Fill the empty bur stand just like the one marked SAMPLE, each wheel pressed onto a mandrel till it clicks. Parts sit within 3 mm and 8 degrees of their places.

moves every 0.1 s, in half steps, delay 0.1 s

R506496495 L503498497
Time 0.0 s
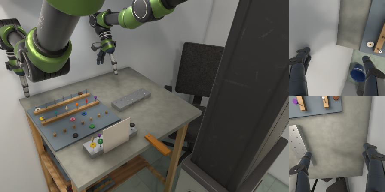C533 R465627502500600500433500575126t500425646i512574647m488574647e511541458 L379625449468588536558548434126t500575645i512426647m488426647e444562376

R506498500501500502500 L502500493500502500500
R507500505504502505500 L502504487500506503500
R510506518511504509500 L504510471500514506500
R514512532519508516500 L505518454498524507500
R523514549528510524500 L510524428496536511500
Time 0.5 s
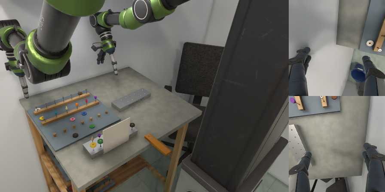C533 R465628505497600503434496575126t500425646i512574647m488574647e515546457 L379626446469588537555548432126t500575645i512426647m488426647e446565373

R535514560537514531500 L516530408495546512500
R555502556543516535500 L525534390490550513500
R579488541543520535500 L531530382488552513500
R599472524541520530500 L536526378486552512500
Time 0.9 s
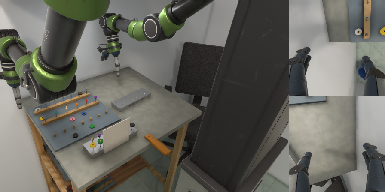C533 R470630514482596523443471577126t500425646i512574647m488574647e529564448 L382631432473587541533549419126t500575645i512426647m488426647e454575360

R616454501540520529500 L544522369483552511500
R628438481540520529500 L551518360479554510500
R631426457539518527500 L561512352475554508500
R628418441536516524500 L567504349474552506500
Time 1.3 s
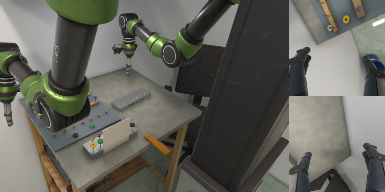C533 R488623515471584545458446573126t500425646i512574647m488574647e549580430 L389634411480589540505542409126t500575645i512426647m488426647e466583346

R622414428532514520500 L571498351471550503500
R616414420528512518500 L573492354470546502500
R605416414524510513500 L576486357469544500500
R597420410520508512500 L577478359467542499500
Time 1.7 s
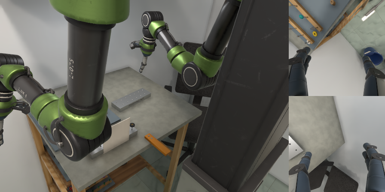C533 R508609505466571562471430565126t500425646i512574647m488574647e565586409 L400634387488594531478528407126t500575645i512426647m488426647e480586333

R587430408514506507500 L580472359468538496500
R578442410507506505500 L579466365468536496500
R563456420501504502500 L576464373469532495500
R550468432 L569464389471528493500
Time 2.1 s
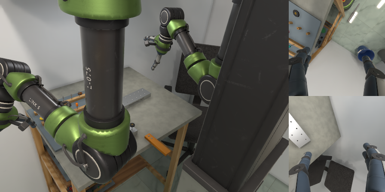C533 R521597490465565568476424560126t500425646i512574647m488574647e573586393 L412630365494599516458512410126t500575645i512426647m488426647e495586322

R535480449 L559466408475522492500
R524488467 L547470426479518494500
R513494481 L534478448486512496500
L523486465490508498500
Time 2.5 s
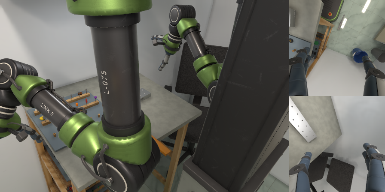C533 R527594482466565568477424561126t500425646i512574647m488574647e576585387 L422625350499600504447503415126t500575645i512426647m488426647e504584317

L513492481
hold
hold
hold
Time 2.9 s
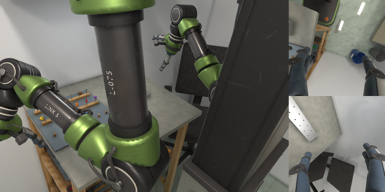C533 R528594482466565568477424561126t500425646i512574647m488574647e576585387 L424623346500600500445500416126t500575645i512426647m488426647e506584316

hold
hold
hold
L503498497
hold
hold
L502500499
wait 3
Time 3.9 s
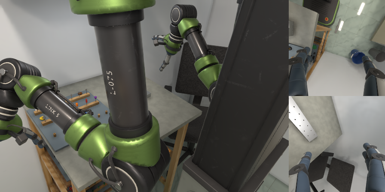C533 R528594482466565568477424561126t500425646i512574647m488574647e576585387 L424623346500600500445500416126t500575645i512426647m488426647e506584316

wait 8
B500496497
B502486487
B503471473
B504457460
R514504512 B505447451
